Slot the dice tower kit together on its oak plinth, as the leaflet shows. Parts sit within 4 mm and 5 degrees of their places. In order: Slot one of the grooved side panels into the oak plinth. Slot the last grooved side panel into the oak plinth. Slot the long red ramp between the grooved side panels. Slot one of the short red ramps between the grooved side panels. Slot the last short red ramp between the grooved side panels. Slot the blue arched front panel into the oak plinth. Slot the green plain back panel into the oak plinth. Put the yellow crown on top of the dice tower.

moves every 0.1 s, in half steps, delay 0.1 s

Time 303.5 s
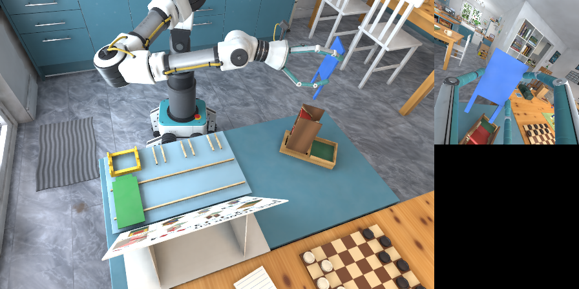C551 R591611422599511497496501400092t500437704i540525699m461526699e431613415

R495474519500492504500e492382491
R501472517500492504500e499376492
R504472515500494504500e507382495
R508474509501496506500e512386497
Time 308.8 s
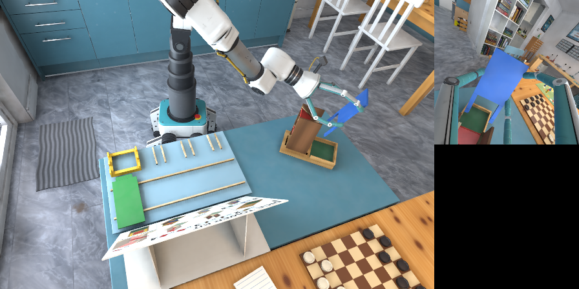C551 R613639402589528466464500407092t500437704i540525699m461526699e481561407

R438504533486500458500
R441506534486500458500
R455518528488500468500
R469534520492500477500
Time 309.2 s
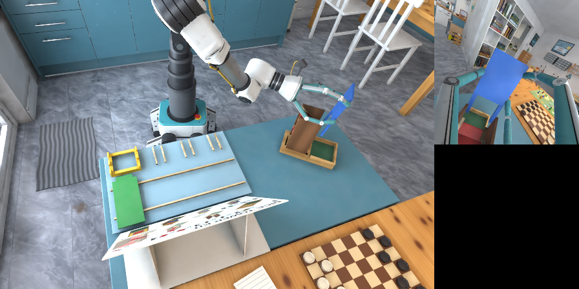C551 R606639405593510464464500407091t500437704i539525699m461526699e481567405

R482550510
R491560504
R494570502
R495578504
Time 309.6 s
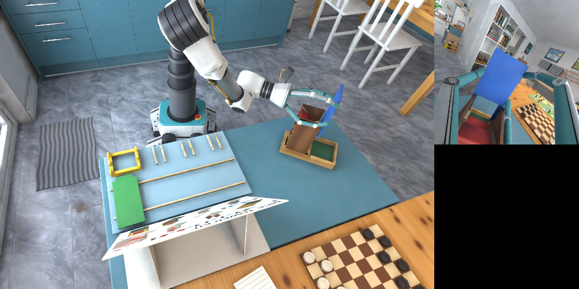C551 R602646407593499464464501407091t500437704i539525699m461526699e485580402

R495586504
R494590502
R494582501
R494570501
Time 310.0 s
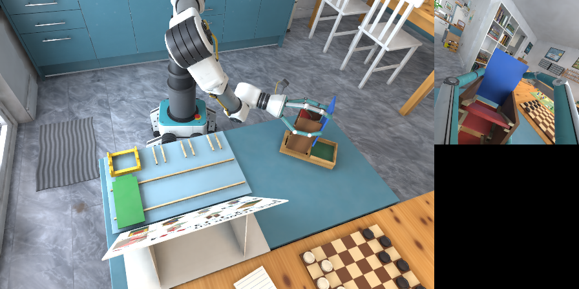C551 R602659407593499464464501407091t500437704i539525699m461526699e488592401

R494546502
R497526503
hold
hold
